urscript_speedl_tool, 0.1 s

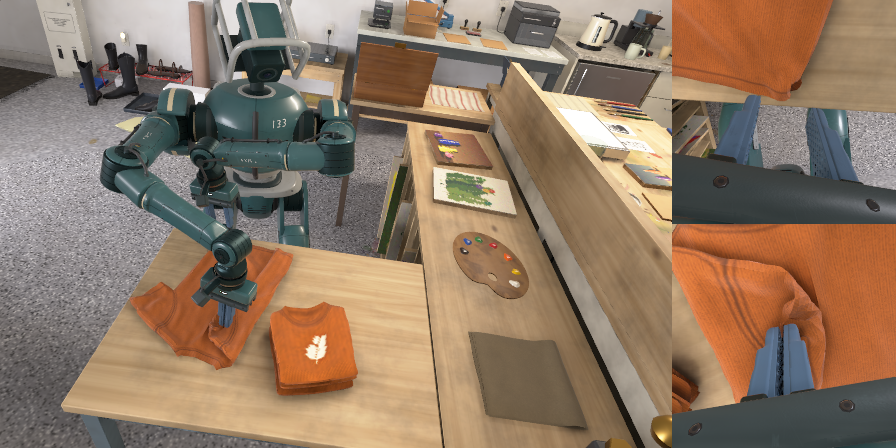R -157 780 622, -9 99 -6, -95 -7 29, 3. L -222 714 895, 9 99 8, -95 7 29, 40. Base. Camera 802, 7 61 79, 99 -12 0

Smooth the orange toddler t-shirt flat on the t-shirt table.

speedl(in_tool([0.004, 0.013, -0.038, 0.09, 0.00, 0.01]), a=5) # right
rq_move(253) # right
speedl(in_tool([0.000, 0.000, 0.000, 0.00, 0.00, 0.00]), a=5) # left
rq_move(161) # left
set_base([0.000, 0.000, 0.00])
